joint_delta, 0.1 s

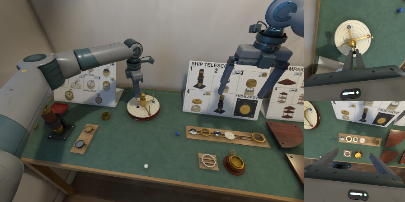R joints 102 43 -84 102 -78 102 -119, 590 -237 305, 0 0 -100, 0 -100 0, 128. L joints 88 29 -90 76 88 -89 -14, 720 201 128, 0 0 -100, -86 -50 0, 12. Torso joints 676. Base. Head 10 42. Camera 139 14 628, 73 13 -67, 17 -99 0

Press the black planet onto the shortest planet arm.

L495501499502497504501488 B500500500 E499500
